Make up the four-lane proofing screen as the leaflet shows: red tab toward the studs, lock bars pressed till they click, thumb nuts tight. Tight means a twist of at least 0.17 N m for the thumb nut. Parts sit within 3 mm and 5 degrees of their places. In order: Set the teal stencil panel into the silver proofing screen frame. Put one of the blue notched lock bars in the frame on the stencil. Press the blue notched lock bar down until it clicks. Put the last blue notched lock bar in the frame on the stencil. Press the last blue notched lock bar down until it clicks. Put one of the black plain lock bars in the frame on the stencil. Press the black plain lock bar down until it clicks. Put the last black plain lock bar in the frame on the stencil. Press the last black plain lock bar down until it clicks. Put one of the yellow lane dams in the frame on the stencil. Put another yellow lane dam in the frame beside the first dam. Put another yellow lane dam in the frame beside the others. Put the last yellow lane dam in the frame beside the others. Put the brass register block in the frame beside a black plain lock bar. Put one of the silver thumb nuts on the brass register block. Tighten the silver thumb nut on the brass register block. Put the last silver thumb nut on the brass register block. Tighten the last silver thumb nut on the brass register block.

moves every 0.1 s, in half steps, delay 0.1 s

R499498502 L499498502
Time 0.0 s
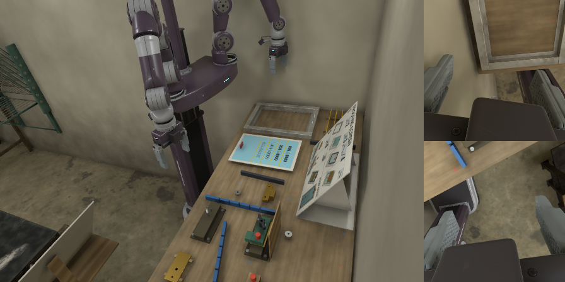C536 R446654443500600500435500424094e440545489 L562659606500600500435500424094e530541605

L497500498500502500500
L493504493500504500495
L489508484500510500500
L485512471500516500494
L477516457500522500500
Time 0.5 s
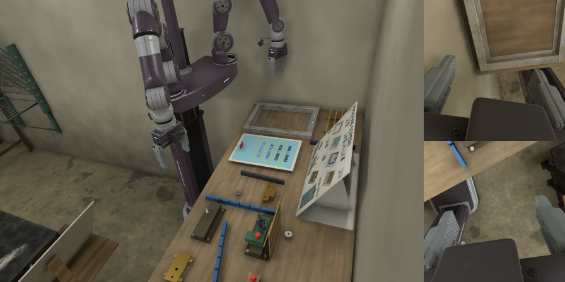C536 R446654443500600500435500424094e440545489 L561661604500600500431500428083e530541604

L473522445498528499494
L469524437498530499500
L466524434499532502493
L467524432499532502500
L469526433497532501494
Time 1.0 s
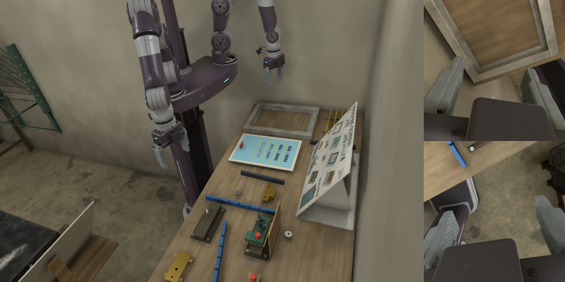C536 R446654443500600500435500424094e440545489 L553667587500600501414500449070e532544595

L468526435497534501500
L464526437497534501494
L462528436497532501500
L461530435497532501494
L459530434497532501500
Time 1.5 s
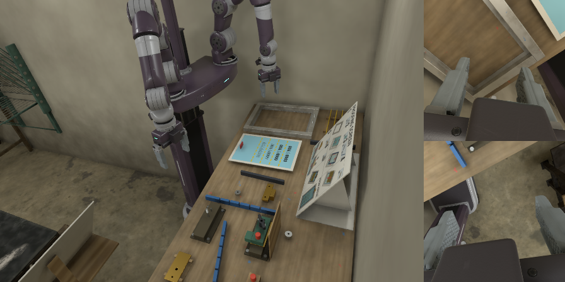C536 R446654443500600500435500424094e440545489 L544675569500600501403500478052e532549580

L455532436498532499494
Re500498500 L452534441498532499500e468534449
Re500498500 L447536445497530501496e456538461
Re500498500 L442536449497528501500e455540462
Re501498498 L437536453499528502495e451538462
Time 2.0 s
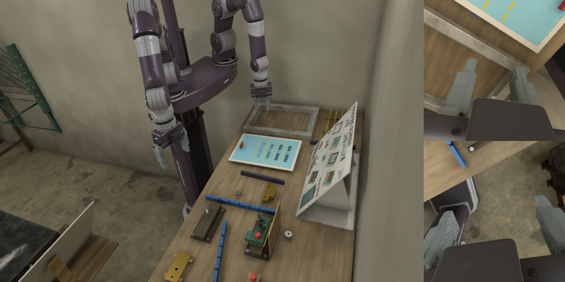C536 R446654443500600500435500424094e440545489 L532685553500600500400500507042e525558564

L436538455500526500500
L434538458498522499496
L433540460497522501500
L433542464497522501500
L439538469499520502500
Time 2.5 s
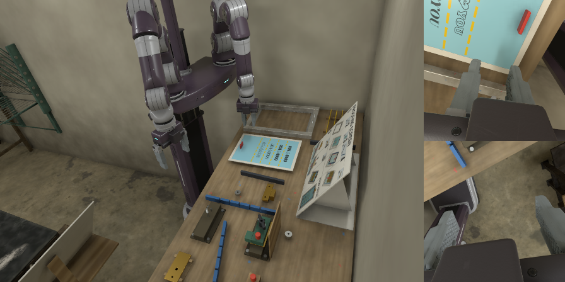C536 R446654443500600500435500424094e440544489 L514696541500600501404500529033e513569552

L451528473500516500497
L464518482497512501500
L477510488497508501500
L490504494
L497500498
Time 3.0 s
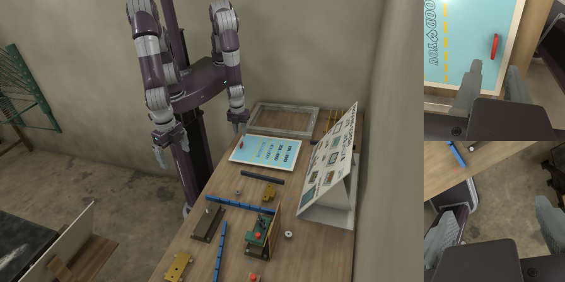C536 R446654443500600500435500424094e441544489 L504703535500600500409500541030e503576545

hold
hold
hold
hold
L500498504
hold
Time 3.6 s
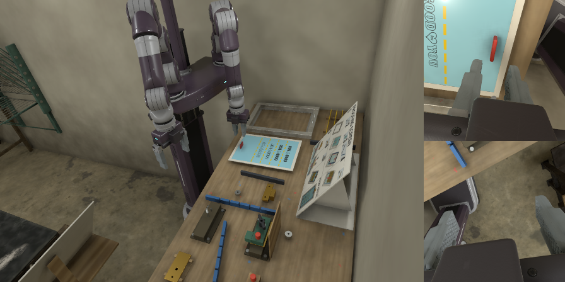C536 R446654443500600500435500424094e440544489 L503703535500600500409500540030e503576546

hold
hold
L499502502
L500506500500500500497
L500514500
L501522498500500500496
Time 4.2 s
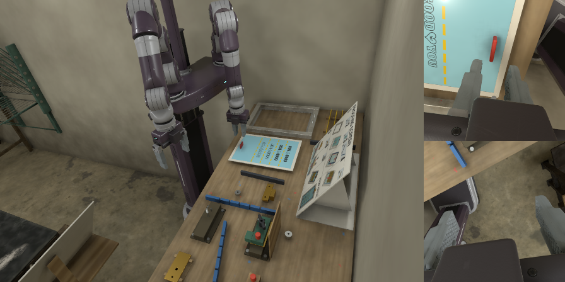C536 R446654443500600500435500424094e440544489 L503703535500600500409500541029e503577546

L498532499
L499538497498500499500
L500542500
Re501500498 L501542503498500499497e500542496
Re499500497 L501534503e501536503
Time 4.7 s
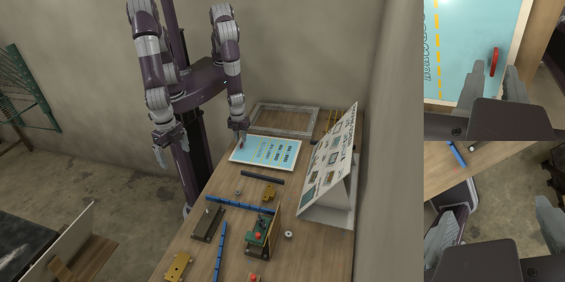C536 R446654443500600500435500424094e440544489 L503713534500600500409500541025e503586542

L501524503e500526500
Re499500502 L501516503e500518500
L502510501e501512498
Le502504501
hold
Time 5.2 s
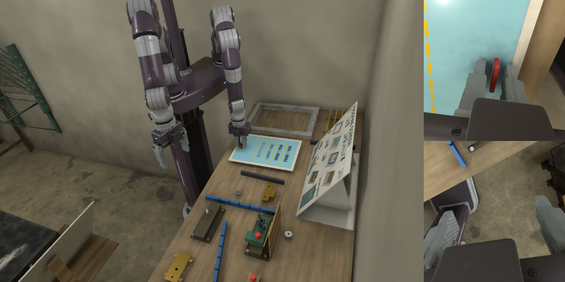C536 R446654443500600500435500424094e440544489 L504720534500600500409500541022e503593542

hold
L501498503500500500478
hold
hold
hold
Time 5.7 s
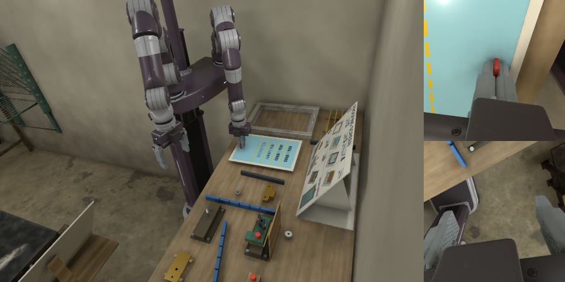C536 R446654443500600500435500424094e440544489 L504720534500600500409500540005e503593542

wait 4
L499496502
L499492502
L501484503
L501478503
L499470502
L498464503
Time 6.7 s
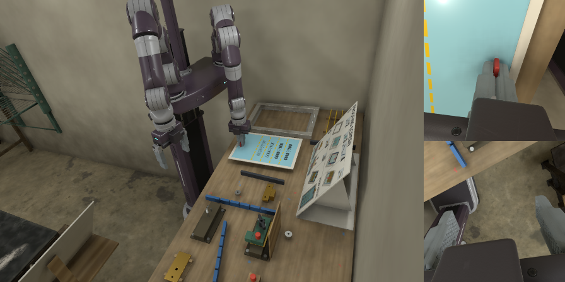C536 R446654443500600500435500424094e440544489 L504716533500600500409500540005e503590542

L500462504
L500464504
L500468504
L501474503
L499484502
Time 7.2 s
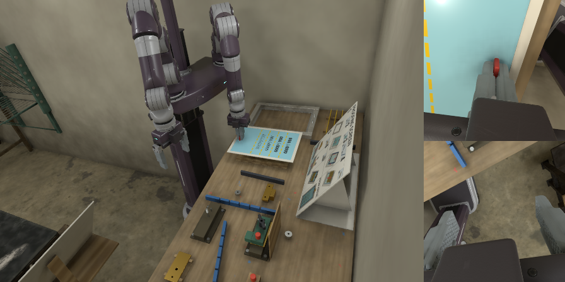C536 R446654443500600500435500424094e440544489 L504706533500600500409500541005e503579542

L498492503
L500496504
hold
hold
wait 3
L500500504
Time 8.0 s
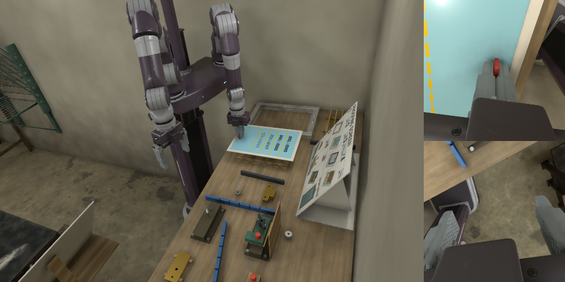C536 R446654443500600500435500424094e440544489 L504705533500600500409500541005e503578542

hold
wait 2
L499498502500496500500
L497498501500494500500
L497498498498490499500
L496498495498484499500
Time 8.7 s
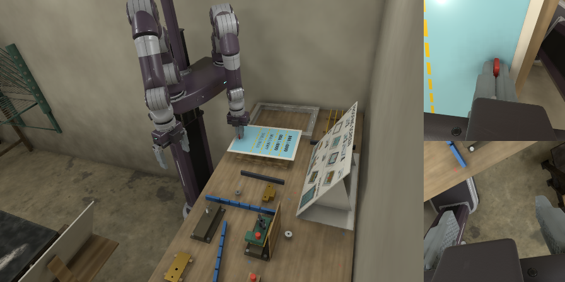C536 R446654443500600500435500424094e440544489 L503705533500600501407500537005e503578541

L495500492500476500500
L496500491499470502500
L499498487497468501500
L501498487498466499500
L503500488500464500500
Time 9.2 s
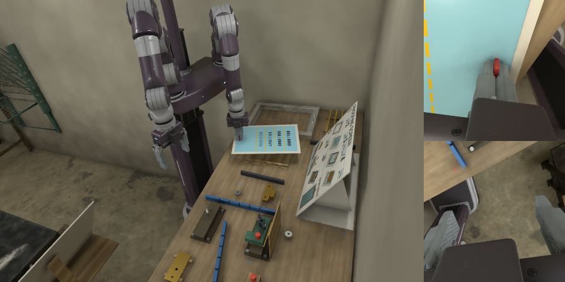C536 R446654443500600500435500424094e440544489 L503705530500600500401500512005e502578540

L505500489500462500500
L509500486498462499500
L512500489498464499500
L516498489498464499500
L520500491500464500500
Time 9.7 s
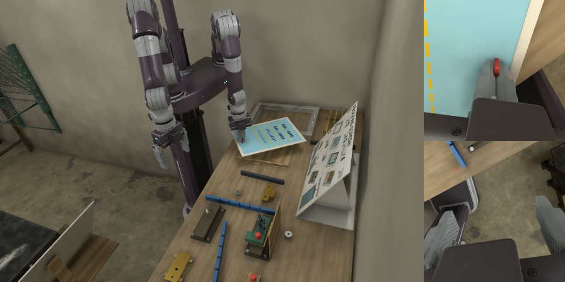C536 R446654443500600500435500424094e440544489 L505705526500600500403500477005e504579535

L522500495500464500500
L524500496498464499500
L527500496498462499500
L529500499500462500500
L532500501500464500500
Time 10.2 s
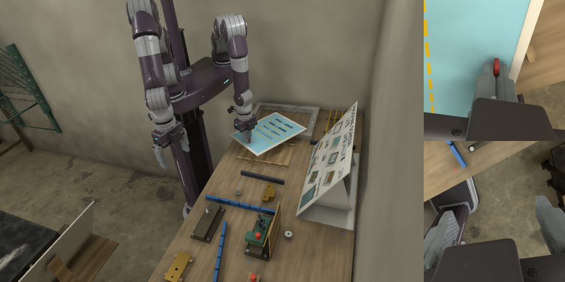C536 R446654443500600500435500424094e440544489 L512705523500600500417500444005e509579533

L534500503498466499500
L534500503499466497500
L535500505500468500500
L535502508500468500500
L540500509501466498500
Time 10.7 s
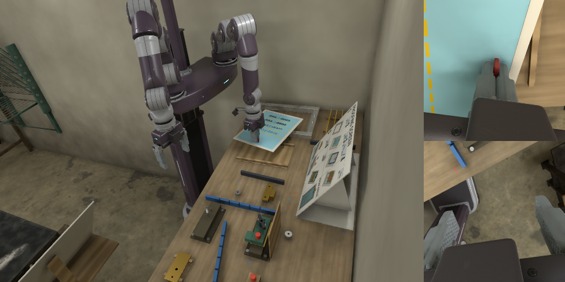C536 R446654443500600500435500424094e440544489 L521706523499600499440499420005e518579533

L545498512501464498500
L547500516501464498500
L548500518501464498500
L547500520503462499500
L548500521503462499500
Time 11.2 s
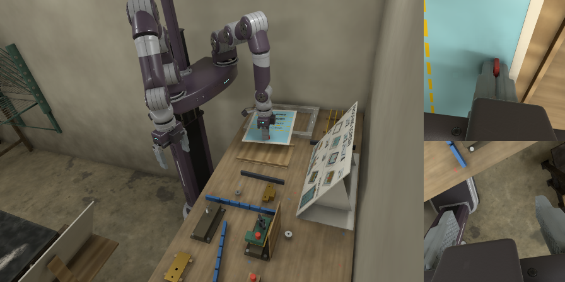C536 R446654443500600500435500424094e440544489 L534706526500600498470498404005e528580537

L551502520503464499500
Re500514512 L552502526503464499500e535508527
L553500529501464498500e534506533
Re500512512 L550500537503464499500e514504523
L556492543504460498500e540498535
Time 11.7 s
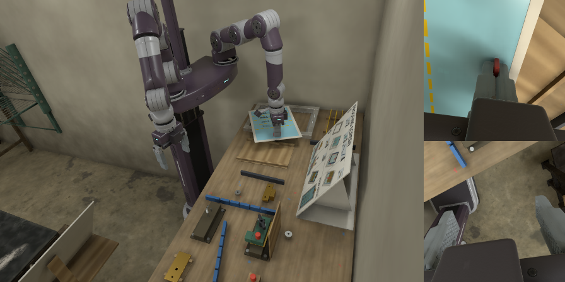C536 R446654443500600500435500424094e440545490 L549707532500600499508499400005e541581544

L555496540501460498500
L555500537500462500500
L553498540500464500500
L551500547500464500500
L550502548500462500500
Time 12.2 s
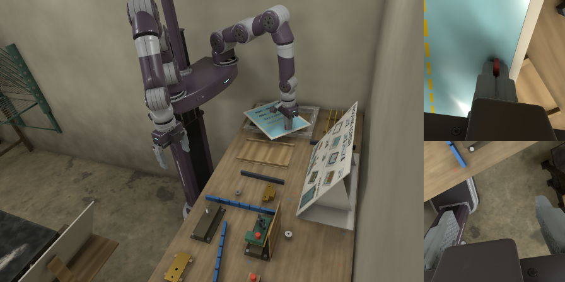C536 R446654443500600500435500424094e440545490 L562706542500600499540499408005e550581552

L551502551500462500500
L549500553500464500500
L548500554503464499500
L546502555503464499500
L541502559500464500500
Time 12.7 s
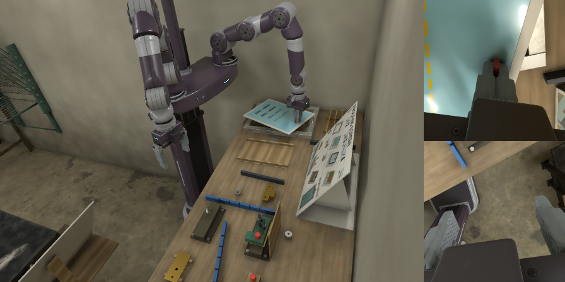C536 R446654443500600500435500424094e440545490 L576707555500600500570500428005e561582564

L540500563500462500500
L539498565500462500500
L535506560501468498500
L532516551501474498500
L521524534500484500500
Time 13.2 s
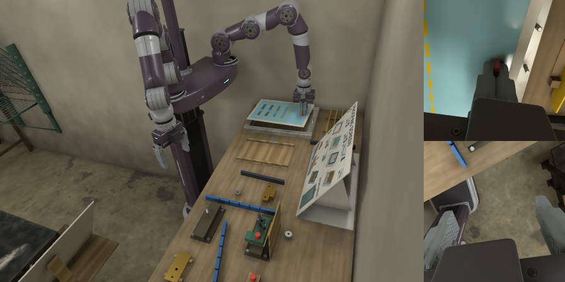C536 R446654443500600500435500424094e440545490 L587709571500600499589499455005e568584577

L509532515502494501500
L502528504
L497518501
L496508502
hold
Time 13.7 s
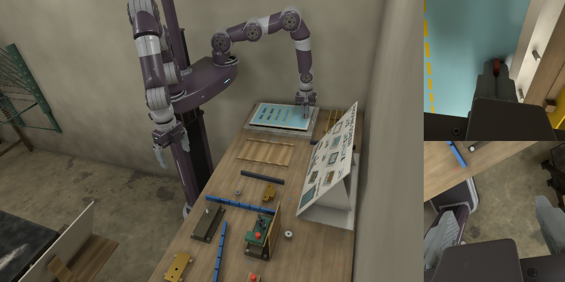C536 R446654443500600500435500424094e440545490 L589716574500600500591500459005e571591580

L499500502
hold
hold
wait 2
L498496499500498500500
hold
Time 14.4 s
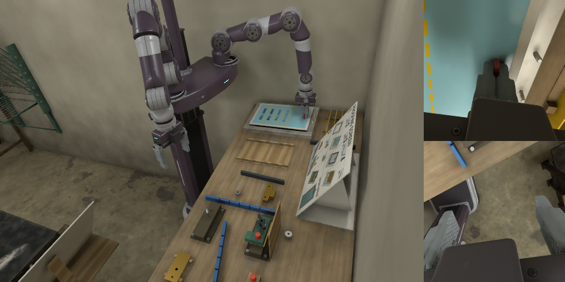C536 R446654443500600500435500424094e440545490 L589716575500600500591500459005e571591580

hold
L497498501
L498500499
L498502499
L497502498499502502500
L497502498
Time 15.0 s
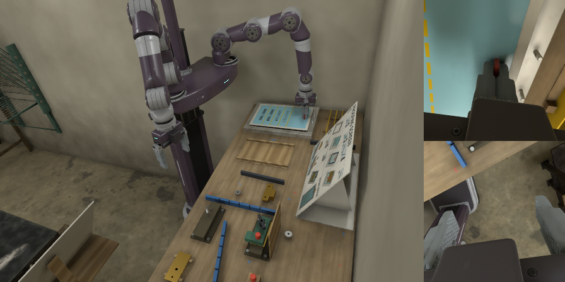C536 R446654443500600500435500424094e440545490 L589716574500600500592500460005e571592580

L498502499
hold
hold
hold
L498500503502500501500
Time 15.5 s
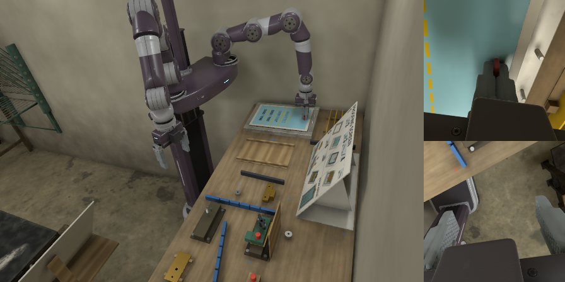C536 R446654443500600500435500424094e440545490 L589717573499600499591500459005e571592580

hold
hold
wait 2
L500500500
hold
L500500500
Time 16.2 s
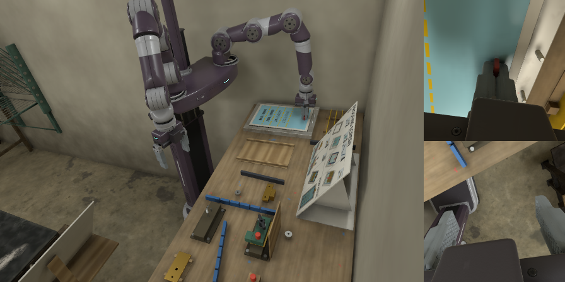C536 R446654443500600500435500424094e440545490 L589717573499600500591501459005e571593579

L500500500
L497502501
L497504501
L499498502
hold
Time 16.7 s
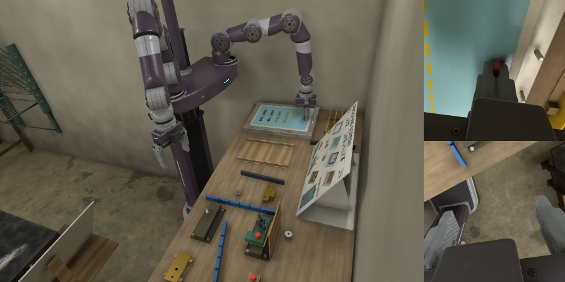C536 R446654443500600500435500424094e440545490 L589718573499600500591501459005e571593579

hold
hold
hold
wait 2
L496498502
L496500502
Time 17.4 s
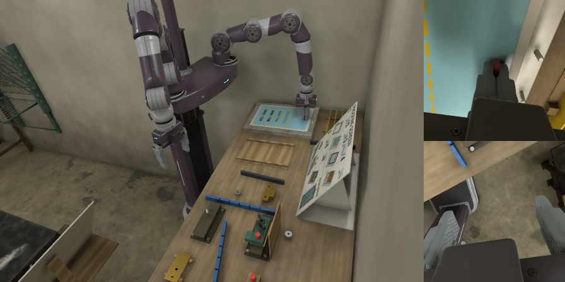C536 R446654443500600500435500424094e440545490 L589718573499600500591501459005e571593579

hold
L498502503
hold
L498500503
hold
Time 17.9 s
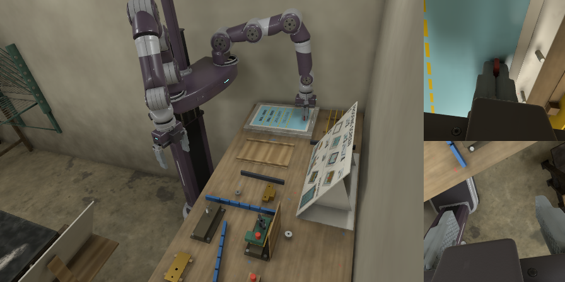C536 R446654443500600500435500424094e440545490 L589718573499600499591501459005e572593580

L498500503
hold
hold
hold
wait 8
L498502503
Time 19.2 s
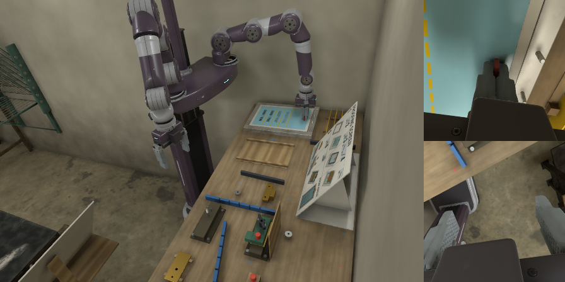C536 R446654443500600500435500424094e440545490 L589718574499600499591501460005e572593580

L498500503
hold
hold
hold
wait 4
L500502504
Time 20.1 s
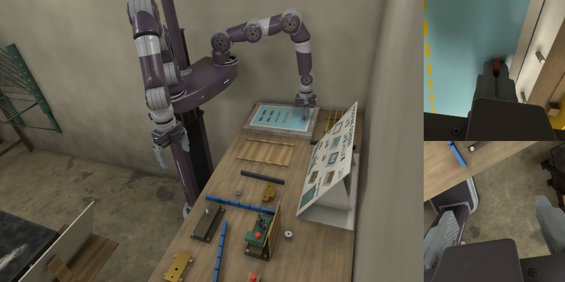C536 R446654443500600500435500424094e440545490 L589718574499600499591501460005e572593580

L500500504
hold
hold
L499500502500500500500
hold
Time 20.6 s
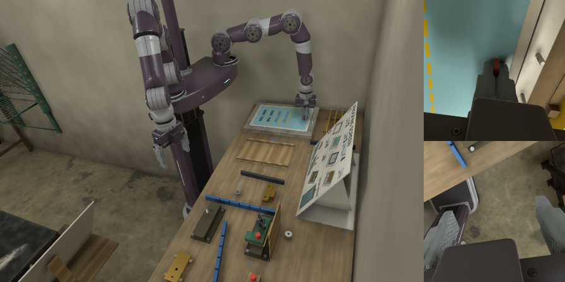C536 R446654443500600500435500424094e440545490 L589718574499600500591501460005e572594580

hold
L499500502
hold
L499500502
L499500502
hold
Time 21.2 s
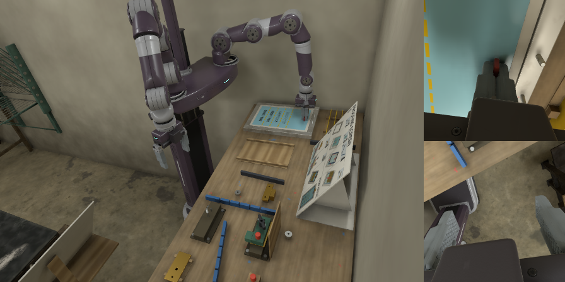C536 R446654443500600500435500424094e440545490 L589719574499600500591501460005e572594580

L499500502
hold
L499500502
L499502502
hold
hold
